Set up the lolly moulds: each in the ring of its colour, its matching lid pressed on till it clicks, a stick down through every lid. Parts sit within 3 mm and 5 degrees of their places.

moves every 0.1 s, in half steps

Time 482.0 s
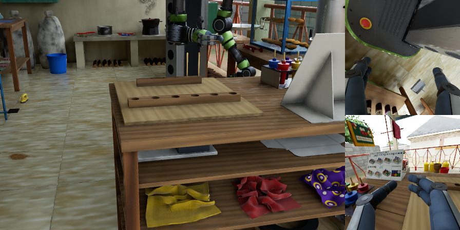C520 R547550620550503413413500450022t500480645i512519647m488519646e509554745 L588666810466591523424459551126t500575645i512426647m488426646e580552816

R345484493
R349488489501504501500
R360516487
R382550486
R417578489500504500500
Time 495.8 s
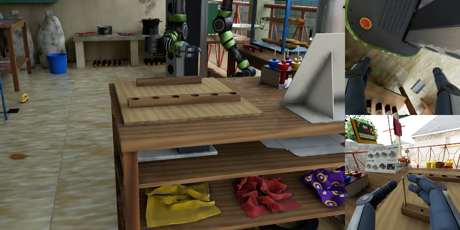C520 R524562619556504417417500444022t500480646i512519647m488519646e507554737 L588666810466591523424459551126t500575645i512426647m488426646e580552816

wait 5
R501498501
hold
hold
R509506489499500499500
R515512478t500502500i500498500m500498500
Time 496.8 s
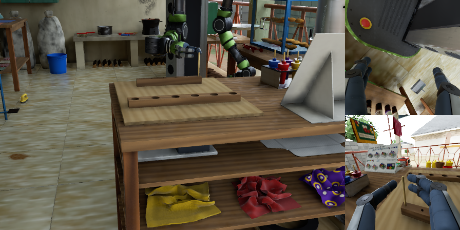C520 R525563619556504417417500444022t500480646i512519647m488519646e507554736 L588666810466591523424459551126t500575645i512426647m488426646e580552816

R518514472t500503499i500497499m500499500
R518514475t500503500i500496500m500498500
R514510482t500502499i500498499
R509506489
Rt500501500i500499500
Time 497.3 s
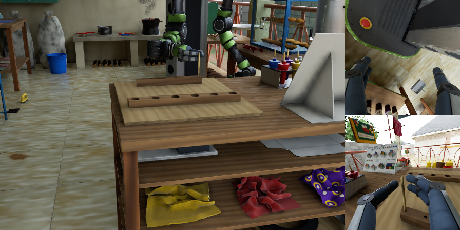C520 R528566614556503417417500444016t500483645i512515646m488517646e506554733 L588666810466591523424459551126t500575645i512426647m488426646e580552816

Rt500501500i500499500
hold
Rt500502500i500498500m500497500
Rt500503500i500496500m500496500
Rt500503500m500496500
Rt500503500i500496500m500496500
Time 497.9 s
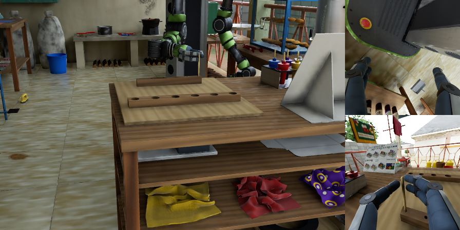C520 R528566614556503417417500444009t500487645i512511646m488513646e506554732 L588666810466591523424459551126t500575645i512426647m488426646e580552816

Rt500503500i500496500m500496500
Rt500503500i500496500m500496500
Rt500503500i500496500m500496500
Rt500499500i500501500m500496500
Rt500501500i500499500m500499500
Rt500502499i500498499
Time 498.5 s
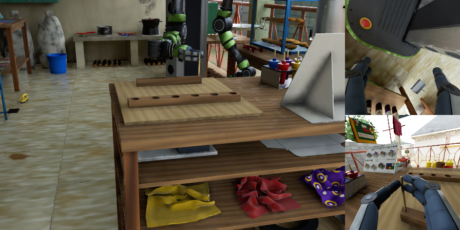C520 R528566614556503417417500444004t500488645i512509647m488509647e506554732 L588666810466591523424459551126t500575645i512426647m488426646e580552816

hold
Rm500499499
hold
hold
R500484500
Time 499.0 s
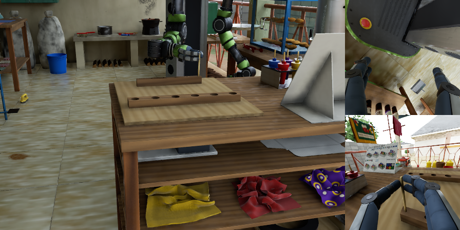C520 R528566614556503417417500444004t500488645i512509647m488509646e506554733 L588666810466591523424459551126t500575645i512426647m488426646e580552816

R500470500
R501456501
R501448501
R504442504
R514436506
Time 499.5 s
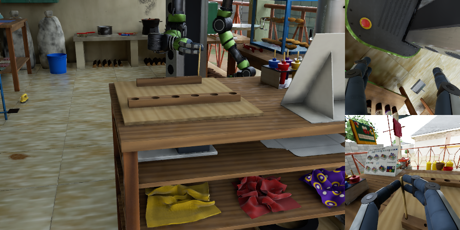C520 R528557614556503417417500444004t500488645i512509647m488510646e507554733 L588666810466591523424459551126t500575645i512426647m488426646e580552816

R545436516500498500500
R579440528
R612448536500496500500
R628454542500496500500
R638458544501496501500
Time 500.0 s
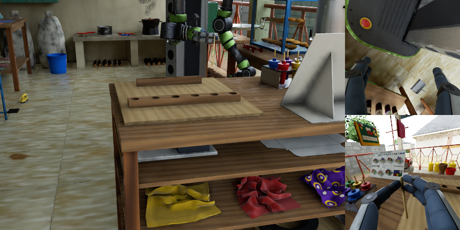C520 R546547619557504418418500443004t500488645i512509647m488510646e508554739 L588666810466591523424459551126t500575645i512426647m488426646e580552816

R642462546501494501500
R642462546
R642464546500494500500
R644466544
R644468544500494500500
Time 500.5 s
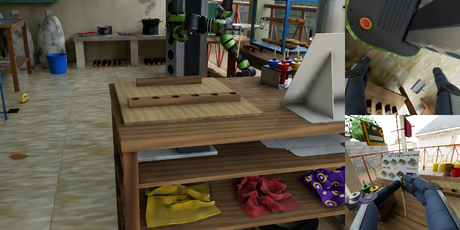C520 R574540627559505420419500441004t500488645i512509647m488510646e507554744 L588666810466591523424459551126t500575645i512426647m488426646e580552816

R647470545
R647472545499496499500
R648476543
R648480543
R648488543499498499500
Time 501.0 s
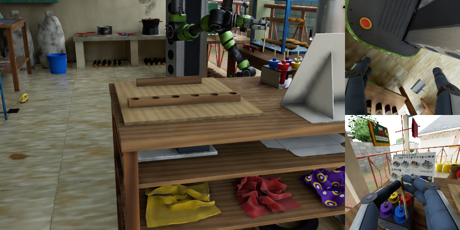C520 R602535635560505420420500440004t500489645i512509647m488510646e508554739 L588666810466591523424459551126t500575645i512426647m488426646e580552816

R648494543
R648502543499496499500
R644508542
R630516538499498499500
R610520532
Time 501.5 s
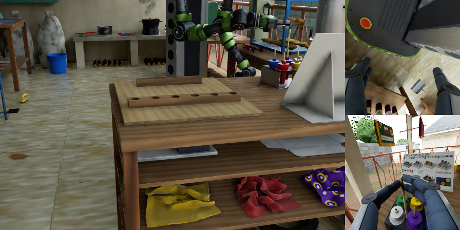C520 R628536642561504421421500439004t500489645i512509647m488510646e517553731 L589666810466591523424459551126t500575645i512426647m488426646e580552816

R573516523
R539508513
hold
hold
hold
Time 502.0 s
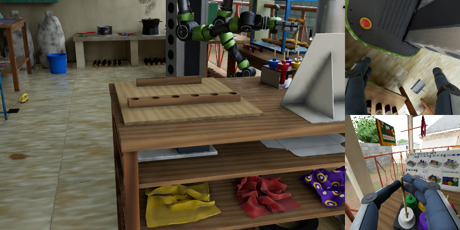C520 R637538645561504421421500439004t500489645i512509647m488510646e522553729 L588666810466591523424459551126t500575645i512426647m488426646e580552816

hold
hold
hold
hold
R496498501
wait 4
R511502482500500497500
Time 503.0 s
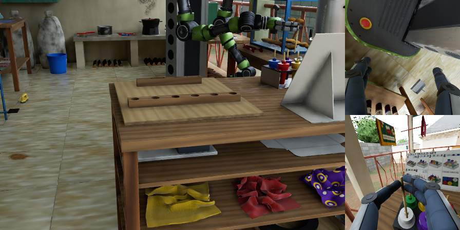C520 R637538645561504421421500439004t500489645i512509647m488510646e521553729 L589666810466591523424459551126t500575645i512426647m488426646e580552816

R521506467502500496500
R524508461
R518512472
R509510486501500499500
R503512497
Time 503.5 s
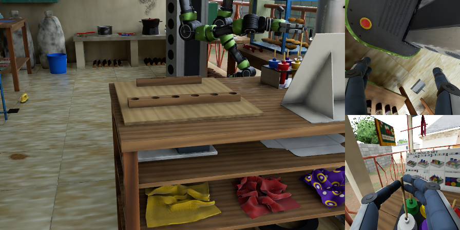C520 R641540639561503421421502439004t500489645i512509647m488510646e526551725 L589666810466591523424459551126t500575645i512426647m488426646e580552816

R499512501
R499516501
R499524501
R499532501
R499544501
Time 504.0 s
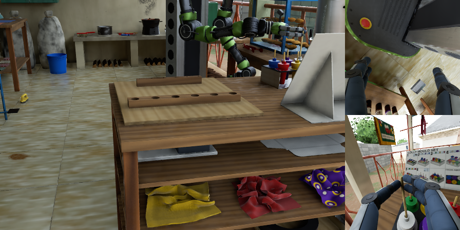C520 R641544639561503421421503439004t500488645i512509647m488510646e525551725 L589666810466591523424459551126t500575645i512426647m488426646e580552816

R499554501
R499564501
R499572501
R497572500
R497566500
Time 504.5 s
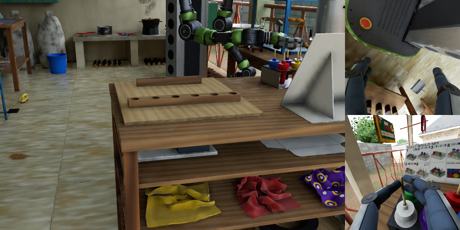C520 R641556639562503421421503439004t500488645i512509647m488510646e525552726 L589666810466591523424459551126t500575645i512426647m488426646e580552816

R497552500
R499540501
R499524501
hold
hold
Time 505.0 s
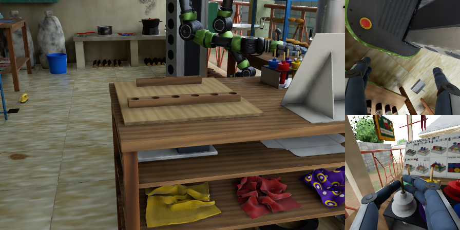C520 R641564639561503421421503439004t500488645i512509647m488509646e526551725 L589666810466591523424459551126t500575645i512426647m488426646e580552816

hold
hold
R499500501t500501500i500499500
Rt500499500i500499500m500499500
R499498501t500498500i500502500m500502500
R499490501t500497500i500503500m500503500
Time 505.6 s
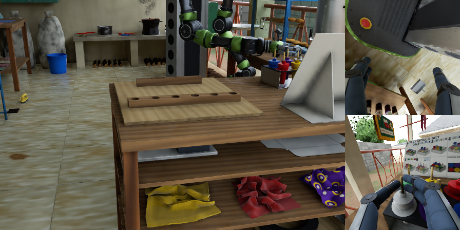C520 R641564639561503421421503439006t500487645i512510647m488510646e526551725 L588666810466591523424459551126t500575645i512426647m488426646e580552816

R499474501t500496500i500505500m500505500
R497456503t500496500i500507500m500506500
R493432507499500499500
R484414512
R464404525t500499500
